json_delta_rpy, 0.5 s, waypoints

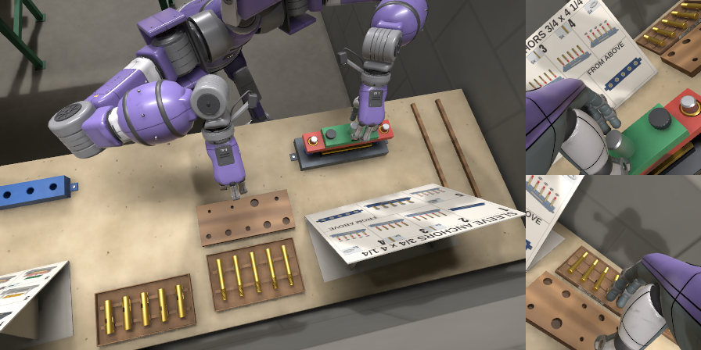R 452 -243 205, 0 0 -100, 94 -35 0, 46, tips 15 17 124, 24 77 125, 6 78 125, -10 41 66. L 494 116 156, -1 0 -100, -87 50 1, 38, tips 15 -20 124, 24 -73 125, 6 -74 125, -10 -41 66. Base. Camera 657 -340 920, -23 21 -95, 56 82 4

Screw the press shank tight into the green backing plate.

{"right": {"position": {"x": 0.2, "y": 0.0, "z": -0.5}, "thumb": {"thumb_x": 0.1, "thumb_y": -0.2, "thumb_z": 0.0}, "index": {"index_x": 0.0, "index_y": 0.2, "index_z": 0.0}, "middle": {"middle_x": 0.0, "middle_y": 0.1, "middle_z": 0.0}, "ring": {"ring_x": 0.0, "ring_y": 0.1, "ring_z": -0.6}}, "left": {"position": {"x": 0.6, "y": -0.5, "z": 0.4}, "rotation": {"roll": 0.1, "pitch": -0.1, "yaw": 55.3}, "thumb": {"thumb_x": 0.1, "thumb_y": 0.0, "thumb_z": 0.0}, "index": {"index_x": 0.5, "index_y": -0.7, "index_z": -0.2}, "middle": {"middle_x": 0.0, "middle_y": -0.1, "middle_z": 0.0}, "ring": {"ring_x": 0.0, "ring_y": -0.4, "ring_z": -0.5}}, "base": {"forward": 0.0, "left": 0.1, "turn_left": 0.0}}
